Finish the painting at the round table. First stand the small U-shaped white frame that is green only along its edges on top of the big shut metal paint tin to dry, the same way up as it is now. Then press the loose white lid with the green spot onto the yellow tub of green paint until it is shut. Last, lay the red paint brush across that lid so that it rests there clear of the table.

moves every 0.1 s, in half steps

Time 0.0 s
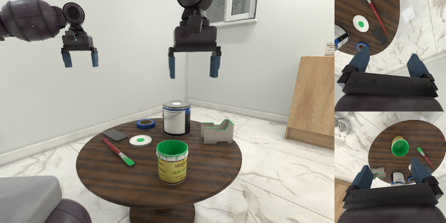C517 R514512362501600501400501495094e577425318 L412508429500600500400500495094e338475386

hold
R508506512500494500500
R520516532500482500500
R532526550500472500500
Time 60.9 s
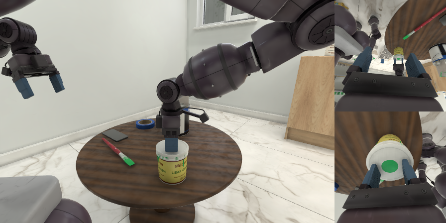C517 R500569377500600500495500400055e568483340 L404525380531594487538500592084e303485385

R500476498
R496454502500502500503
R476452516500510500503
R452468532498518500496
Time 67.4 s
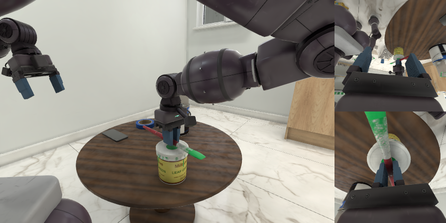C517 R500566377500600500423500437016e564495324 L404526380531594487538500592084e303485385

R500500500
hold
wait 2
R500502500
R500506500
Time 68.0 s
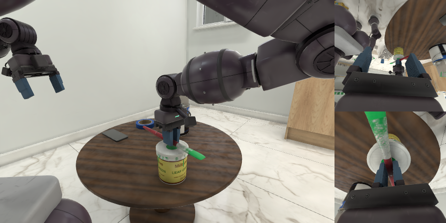C517 R500566377500600500423500437016e564495324 L404525380531594487538500592084e303485385

R500508500
R500510500
R500510500
R500510500
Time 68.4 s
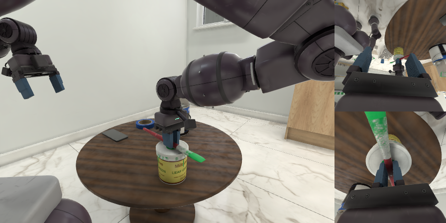C517 R500568377500600500423500437016e563496323 L404525380531594487538500592084e303485385

R500510500
R500500500
hold
hold
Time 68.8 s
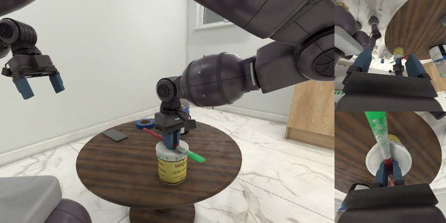C517 R500568377500600500423500437016e563496323 L404526380531594487538500592084e303485385

hold
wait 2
R500500500500500500524
R500498500
hold
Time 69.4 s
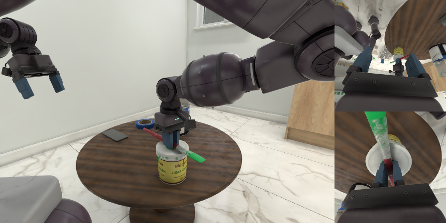C517 R500568377500600500423500437016e563496323 L404525380531594487538500592084e303485385

R500494500500500500530
R500474500
R500448500500500500521
R500424500
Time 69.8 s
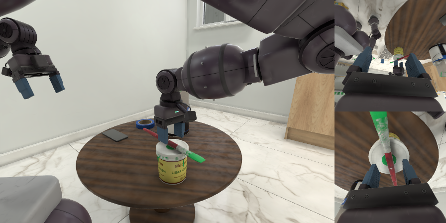C517 R500560377500600501423500437056e565493324 L404525380531594487538500592084e303485385

R500414500500500500503
R500428500
R500452500
R500476500
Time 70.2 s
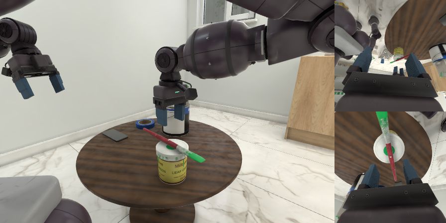C517 R500547377500600501423500436059e569485326 L404526380531594487538500592084e303485385

hold
hold
hold
hold
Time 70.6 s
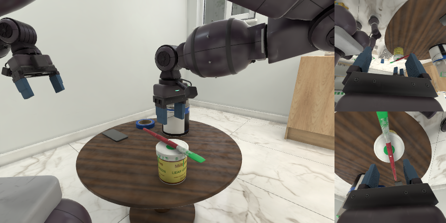C517 R500546377500600501423500436059e569484327 L404525380531594487538500592084e303485385

hold
hold
hold
hold
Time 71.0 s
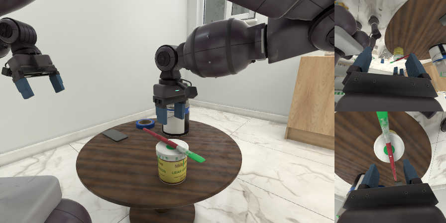C517 R500546377500600501423500436059e569484327 L404525380531594487538500592084e303485385

done
